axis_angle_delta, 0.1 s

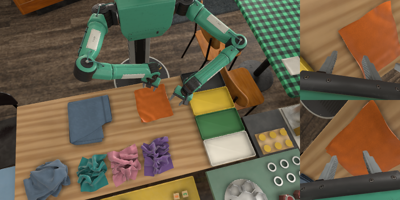R 440 -53 106, -2 -7 -100, 55 83 -7, 60. L 571 90 100, 0 -34 -94, -61 -75 27, 60. Base. Camera 1034 -239 1293, -39 13 -91, 25 97 3

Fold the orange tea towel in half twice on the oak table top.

right position: 0.8 -2.5 0.5; rotation: 0.47 -0.12 -0.87 9.2
left position: -0.8 -0.2 0.7; rotation: 0.20 -0.33 -0.92 9.0
base: 0.0 0.0 0.0
